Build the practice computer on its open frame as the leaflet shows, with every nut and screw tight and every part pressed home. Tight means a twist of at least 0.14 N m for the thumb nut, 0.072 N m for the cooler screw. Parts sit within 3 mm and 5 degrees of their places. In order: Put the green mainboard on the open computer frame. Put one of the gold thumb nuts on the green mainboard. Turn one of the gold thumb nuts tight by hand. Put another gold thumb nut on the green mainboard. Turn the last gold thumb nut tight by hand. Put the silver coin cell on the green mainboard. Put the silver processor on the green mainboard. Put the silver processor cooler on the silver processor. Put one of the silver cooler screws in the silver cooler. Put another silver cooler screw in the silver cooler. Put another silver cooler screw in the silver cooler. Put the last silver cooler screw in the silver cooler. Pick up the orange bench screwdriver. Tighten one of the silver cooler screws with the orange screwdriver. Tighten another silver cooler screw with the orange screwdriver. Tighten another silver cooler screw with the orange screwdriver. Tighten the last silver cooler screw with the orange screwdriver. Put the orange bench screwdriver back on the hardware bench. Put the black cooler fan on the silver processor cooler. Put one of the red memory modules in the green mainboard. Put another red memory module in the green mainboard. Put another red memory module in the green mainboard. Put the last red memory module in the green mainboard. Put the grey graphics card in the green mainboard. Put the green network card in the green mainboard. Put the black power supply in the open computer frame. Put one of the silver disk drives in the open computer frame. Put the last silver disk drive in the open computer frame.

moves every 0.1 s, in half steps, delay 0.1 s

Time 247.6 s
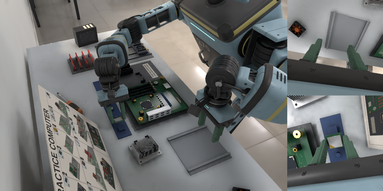C542 R467675409513594467408500461037e476627502 L540645366500600500460500592061e611611342

R508474514505518497500
R513486513508524498500
R514494512511528498500
R513496511508528498500
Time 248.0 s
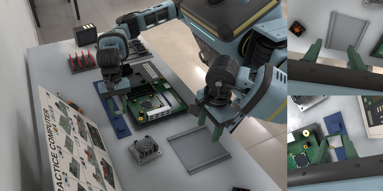C542 R469670412510595470403503476037e475625504 L540645366500600500460500592061e611611342

R513496511508528498500
R513496513508528498500
R515494514508526498500
R513494513509526499500
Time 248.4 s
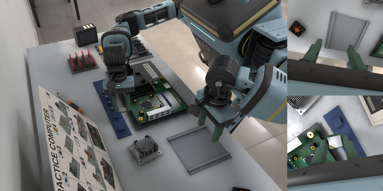C542 R472669414506596474400505498037e474624505 L540645366500600500460500592061e611611342

R513492513511528498500
R514492512510528497500
R514494512508528498500
R514494512508528498500
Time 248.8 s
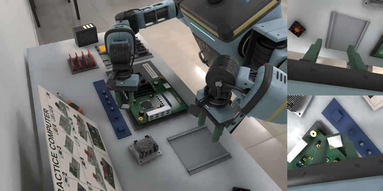C542 R475667417503598480402507520037e474622505 L540645366500600500460500592061e611611342

R513494513508526498500
R514494515509526499500
R514494515509528499500
R514494515508528498500
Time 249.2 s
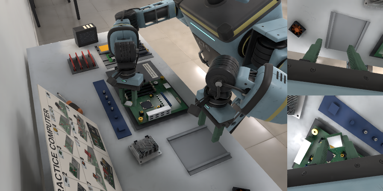C542 R478666420500599486408506540037e474621504 L540645366500600500460500592061e611611342

R514494515508528498500
R515494514508528498500
R515494514510526497500
R515494514510526497500
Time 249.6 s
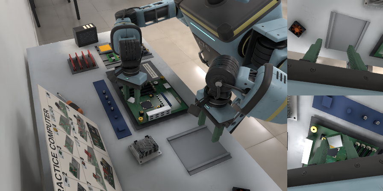C542 R482665423499600492419504559037e474620504 L540645366500600500460500592061e611611342

R515496514509528499500
R515498514509528499500
R519504512506528499500
R523512514503528498500
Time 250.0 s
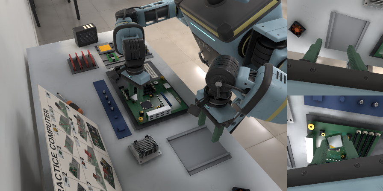C542 R485664426500600498434501575037e475619503 L540645366500600500460500592061e611611342

R528526516503528498500
R530536515502528499500
R529536513500524500500
R526528512500520500500
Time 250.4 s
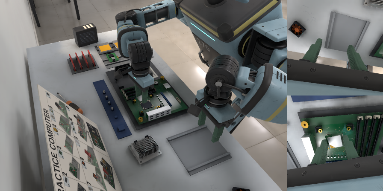C542 R491670429500600500451500587037e475624505 L540645366500600500460500592061e611611342

R520520509500516500500
R512514504500510500500
hold
R503502501
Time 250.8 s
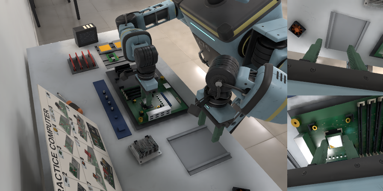C542 R495674431500600500460500592037e475626505 L540645366500600500460500592061e611611342

hold
hold
R497502499
R499506498
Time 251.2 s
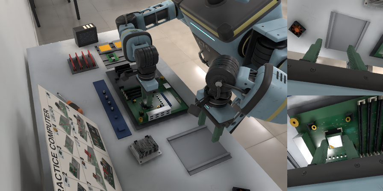C542 R495674431500600500460500592037e475626505 L540645366500600500460500592061e611611342

R499510498
R499510498
R499508498
R500506500
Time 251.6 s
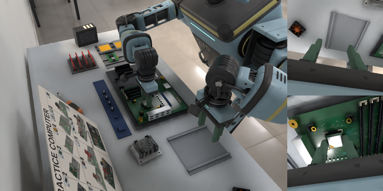C542 R495676431500600500460500592037e475627505 L540645366500600500460500592061e611611342

hold
hold
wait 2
R500502500
R500502500503502501500
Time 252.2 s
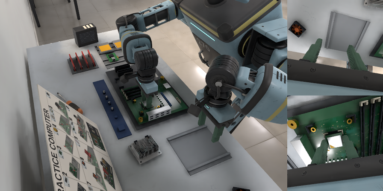C542 R495677431500600500460500592037e475628505 L540645366500600500460500592061e611611342

R498502501
R498502501500500500500
hold
R500502500
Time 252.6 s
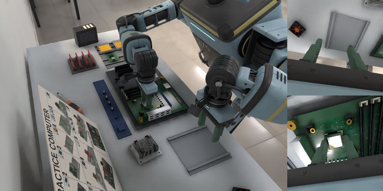C542 R494677431500600501461499592037e475628505 L540645366500600500460500592061e611611342

hold
R502502499
R500502500
R500502500
R500502500
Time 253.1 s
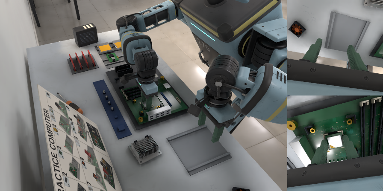C542 R495678431500600500461500592037e475628505 L540645366500600500460500592061e611611342

R500502500
hold
R498502501
R498504501
R500500500
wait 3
